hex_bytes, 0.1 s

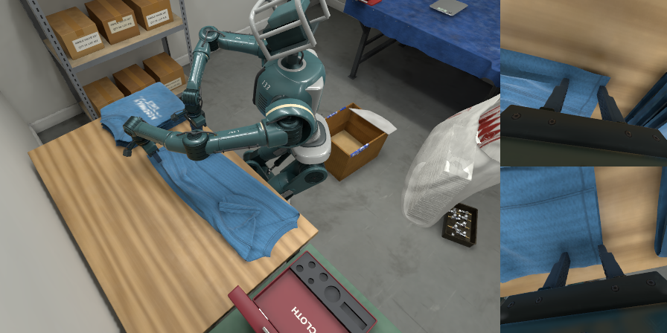R -240 1054 992, -1 100 0, -63 -1 78, 49. L -408 1055 859, 13 98 12, -64 -1 77, 50. Base. Camera 1871, 0 80 60, 100 0 0

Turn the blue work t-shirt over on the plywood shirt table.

80080080B8087F380294180280080C800800800959800800800
